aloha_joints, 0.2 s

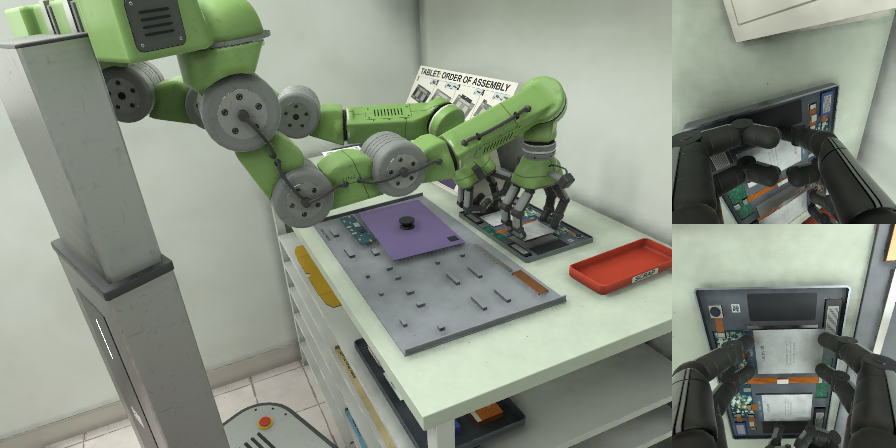R joints 26 24 57 25 130 135 -52, 570 -434 37, 0 0 -100, -91 41 0, 63, tips 18 -37 147, 18 42 147, -18 42 147, -18 -40 147. L joints -43 75 -11 22 160 68 -8, 635 -307 19, 36 -30 -88, 75 -47 47, 0, tips 0 0 147, 18 -11 108, -18 -11 108, -18 11 108. Torso joints 638. Base. Camera -306 -848 540, 58 68 -45, 72 -68 -12
[-0.746, 1.305, -0.192, 0.388, 2.788, 1.183, -0.142, 0.00, 0.000, 0.000, 0.147, 0.018, -0.011, 0.108, -0.018, -0.011, 0.108, -0.018, 0.011, 0.108, 0.450, 0.422, 0.988, 0.442, 2.265, 2.354, -0.909, 0.50, 0.018, -0.037, 0.147, 0.018, 0.042, 0.147, -0.018, 0.042, 0.147, -0.018, -0.040, 0.147, 0.638, 0.000, 0.000, 0.000]

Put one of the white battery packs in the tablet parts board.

[-0.747, 1.300, -0.194, 0.399, 2.779, 1.215, -0.152, 0.00, 0.002, -0.003, 0.146, 0.018, -0.012, 0.108, -0.018, -0.011, 0.108, -0.018, 0.011, 0.109, 0.472, 0.342, 1.117, 0.431, 2.213, 2.428, -0.985, 0.38, 0.018, -0.009, 0.139, 0.018, 0.001, 0.136, -0.018, 0.002, 0.136, -0.018, -0.001, 0.135, 0.636, 0.000, 0.000, 0.000]
